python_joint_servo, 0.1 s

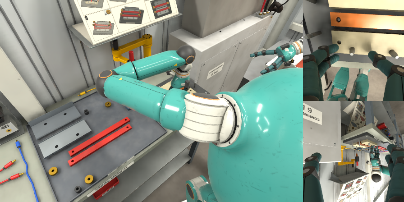R joints 13 58 27 119 110 -80 -138, 398 -284 151, 26 79 -56, -95 31 0, 126, tips 0 -75 146, 12 74 147, -12 74 147. L joints 81 59 -57 131 -98 99 19, 365 150 66, -2 4 -100, 37 -93 -5, 58, tips 0 39 146, 12 -37 147, -12 -37 147. Torso joints 416. Base. Camera -146 431 683, 64 -20 -74, -29 -96 0
right.servo_j([0.228, 1.015, 0.463, 2.079, 1.920, -1.398, -2.410])
right.gripper.move(0.126)
right.move_thumb(0.000, -0.075, 0.146)
right.move_index(0.012, 0.074, 0.147)
right.move_middle(-0.012, 0.074, 0.147)
left.servo_j([1.419, 1.037, -0.998, 2.278, -1.713, 1.728, 0.325])
left.gripper.move(0.058)
left.move_thumb(0.000, 0.039, 0.146)
left.move_index(0.012, -0.037, 0.147)
left.move_middle(-0.012, -0.037, 0.147)
torso.move(0.416)
base.move(0.000, 0.000, 0.000)

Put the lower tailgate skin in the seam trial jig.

left.servo_j([1.422, 1.059, -0.973, 2.295, -1.689, 1.722, 0.322])
left.gripper.move(0.091)
left.move_thumb(0.000, 0.054, 0.146)
left.move_index(0.012, -0.053, 0.147)
left.move_middle(-0.012, -0.053, 0.147)
